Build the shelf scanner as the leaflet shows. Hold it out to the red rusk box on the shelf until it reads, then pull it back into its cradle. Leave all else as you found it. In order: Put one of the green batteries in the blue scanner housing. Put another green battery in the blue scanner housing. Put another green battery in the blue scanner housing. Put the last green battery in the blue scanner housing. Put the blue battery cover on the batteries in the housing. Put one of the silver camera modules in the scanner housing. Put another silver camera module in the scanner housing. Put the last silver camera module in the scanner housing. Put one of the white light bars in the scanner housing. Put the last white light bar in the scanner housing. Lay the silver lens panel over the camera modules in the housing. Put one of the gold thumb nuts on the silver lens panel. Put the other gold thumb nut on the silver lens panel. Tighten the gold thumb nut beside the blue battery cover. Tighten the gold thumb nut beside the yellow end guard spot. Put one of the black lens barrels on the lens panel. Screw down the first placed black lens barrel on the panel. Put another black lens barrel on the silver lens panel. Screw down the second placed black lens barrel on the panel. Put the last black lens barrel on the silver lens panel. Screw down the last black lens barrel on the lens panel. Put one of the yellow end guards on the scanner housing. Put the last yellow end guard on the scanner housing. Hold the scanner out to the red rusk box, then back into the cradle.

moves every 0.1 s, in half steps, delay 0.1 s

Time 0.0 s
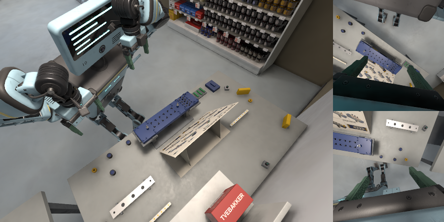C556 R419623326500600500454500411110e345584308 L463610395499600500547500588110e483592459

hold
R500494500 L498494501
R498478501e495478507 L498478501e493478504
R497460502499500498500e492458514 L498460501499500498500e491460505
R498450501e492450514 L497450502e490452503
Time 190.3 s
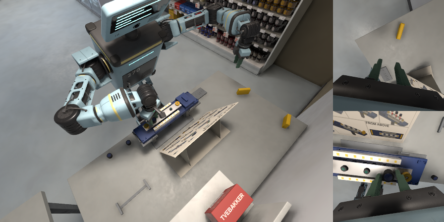C556 R471676354500600500450500413039e398624328 L598664441500600500504500400036e569618511

hold
hold
hold
R500500500500508500500
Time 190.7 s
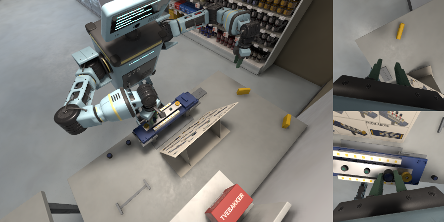C556 R471676354500600500450500413029e398624328 L598664441500600500504500400036e569618511

R500500500500548500500e497490500
R500502500500588500500
R500502500499608502500
R500502500499612502500e502490501
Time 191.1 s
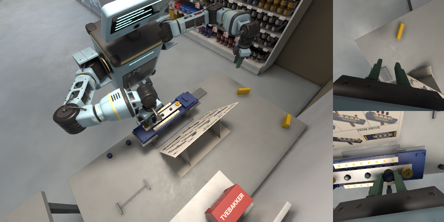C556 R471676354500600500431500428029e398623329 L598665441500600500504500400036e569619511

R498502499499612502500
R498502499500612503500
R498502499500612503500e502490501
R498502499500614503500
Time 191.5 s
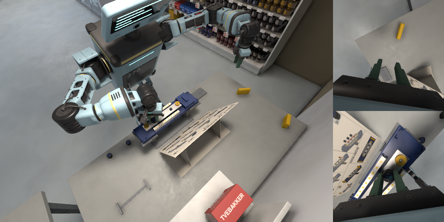C556 R471676354501600500401501513029e398622329 L598664441500600500504500400036e569619511

R498502499500614503500
R498502499500612503500e502490501
R497502500502612501500
R497502500502612501500
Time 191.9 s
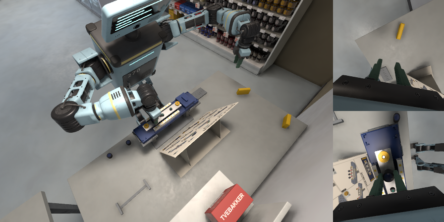C556 R471677354501600499445501583029e398619329 L598664441500600500504500400036e569619511

R497502500503612503500e502488501
R497502500503614503500
R497502500502614501500
R497502500502612501500e499492502
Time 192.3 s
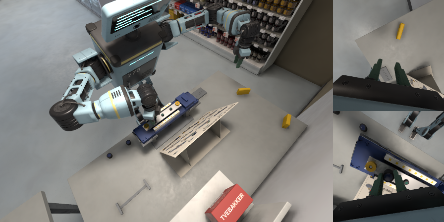C556 R471677354501600499526501597029e398617329 L599664441500600500504500400036e569619511

R499502502502612501500
R499502502502612501500e500486503
R499502502503612500500
R499502502503612500500
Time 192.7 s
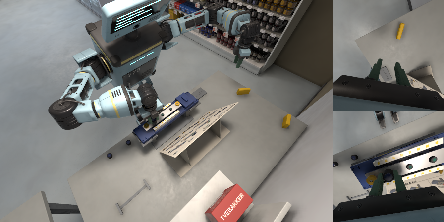C556 R471677354500600499589500545029e398615330 L598664441500600500504500400036e569619511

R499502502503612500500e500490503
R499502502502612501500
R499502502500612500500
R499502502500606500500e497486503
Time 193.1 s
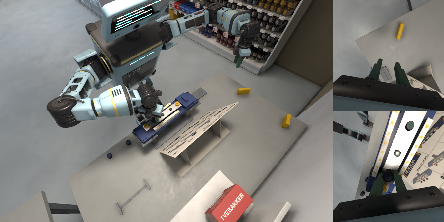C556 R471677354500600500596500473029e398612331 L598664441500600500504500400036e569619511

R499502502502566501500
R500502500500522500500
hold
hold
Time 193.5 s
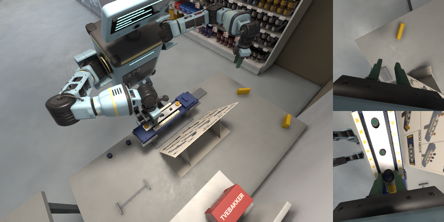C556 R471677354500600500563500423029e398610331 L598664441500600500504500400036e569619511

R500500500500476500510
R500500500500446500500
R500500500501416498500
R500500500501394498500e501510498
